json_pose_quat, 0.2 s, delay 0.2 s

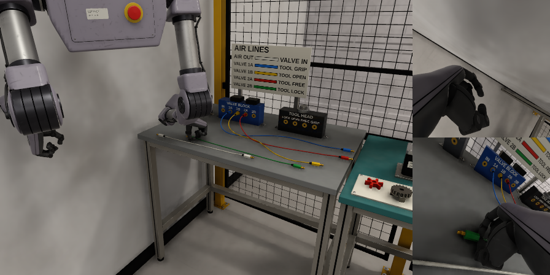R 266 -365 -2, 0 0 -100, 26 -97 0, 0, tips 15 36 108, 21 54 110, 5 43 74, -11 40 66, -27 38 60. L 181 187 120, 28 -78 -56, -11 -60 79, 5, tips 16 -32 108, 22 -61 109, 5 -44 74, -11 -40 66, -27 -37 60. Base. Camera -916 149 559, 83 -40 -39, -44 -90 -2
{"right": {"position": [0.266, -0.365, -0.002], "rotation": [0.000, -0.992, -0.129, -0.002], "gripper": 0.000, "thumb": [0.015, 0.036, 0.108], "index": [0.021, 0.054, 0.110], "middle": [0.005, 0.043, 0.074], "ring": [-0.011, 0.040, 0.066], "little": [-0.027, 0.038, 0.060]}, "left": {"position": [0.181, 0.187, 0.120], "rotation": [0.447, 0.882, 0.013, 0.150], "gripper": 0.005, "thumb": [0.016, -0.032, 0.108], "index": [0.022, -0.061, 0.109], "middle": [0.005, -0.044, 0.074], "ring": [-0.011, -0.040, 0.066], "little": [-0.027, -0.037, 0.060]}, "base": [0.000, 0.000, 0.000]}

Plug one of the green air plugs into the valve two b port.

{"right": {"position": [0.265, -0.364, -0.003], "rotation": [0.001, -0.992, -0.129, -0.001], "thumb": [0.017, 0.047, 0.103], "index": [0.021, 0.044, 0.103], "middle": [0.005, 0.043, 0.070], "ring": [-0.011, 0.040, 0.062], "little": [-0.027, 0.038, 0.056]}, "left": {"position": [0.181, 0.188, 0.120], "gripper": 0.006, "middle": [0.005, -0.044, 0.075]}}
